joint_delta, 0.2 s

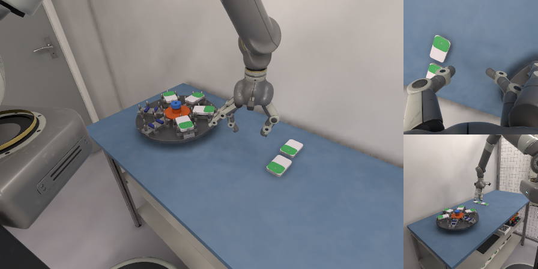R joints 43 46 -5 99 -4 41 -144, 447 -414 130, 0 0 -100, 15 99 0, 69, tips 0 -47 176, 30 124 157, 0 45 178, -30 124 158. Torso joints 940. Base. Camera -147 -376 556, 78 16 -61, 17 -98 -5

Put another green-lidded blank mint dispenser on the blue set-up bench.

R465477517549487468496501t500500500i500500500m500501500r500501499 B500500500
